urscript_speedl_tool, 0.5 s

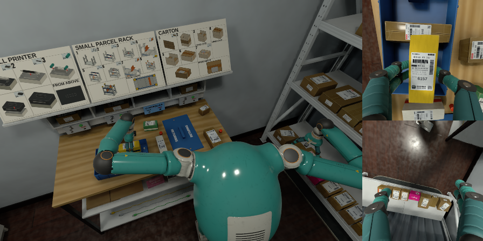R 717 1013 648, 0 100 0, -59 0 81, 126, tips 0 -75 146, 12 74 147, -12 74 147. L -344 963 667, -17 98 -4, -23 0 97, 43, tips 0 30 145, 12 -30 146, -12 -30 146. Base. Camera 1084, -2 74 67, 100 3 0

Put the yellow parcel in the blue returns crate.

speedl(in_tool([0.000, 0.000, 0.000, 0.00, 0.00, 0.00]), a=5) # right
rq_move(0) # right
set_thumb([0.000, 0.000, 0.000]) # right
set_index([0.000, 0.000, 0.000]) # right
set_middle([0.000, 0.000, 0.000]) # right
speedl(in_tool([-0.006, -0.002, 0.007, 0.00, 0.00, 0.01]), a=5) # left
rq_move(199) # left
set_thumb([0.000, 0.000, 0.000]) # left
set_index([0.000, 0.000, 0.000]) # left
set_middle([0.000, 0.000, 0.000]) # left
set_base([0.000, 0.000, 0.000])
